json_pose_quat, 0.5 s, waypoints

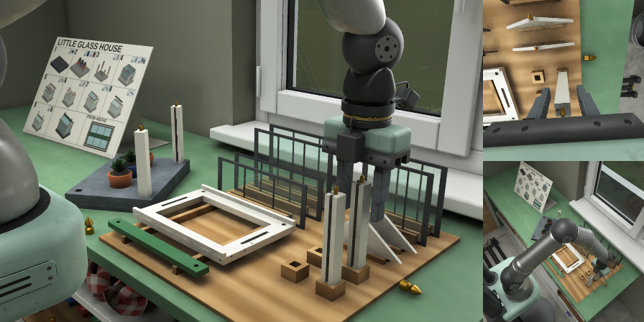R 491 -192 903, 0 0 -100, 0 -100 0, 44. Camera -117 -582 1209, 66 68 -32, 72 -69 0
{"arm": {"position": [0.491, -0.192, 0.903], "rotation": [0.001, 1.000, -0.002, -0.002], "gripper": 0.044}}

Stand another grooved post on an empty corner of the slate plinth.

{"arm": {"position": [0.491, -0.192, 0.901], "rotation": [0.001, 1.000, 0.002, -0.001], "gripper": 0.004}}
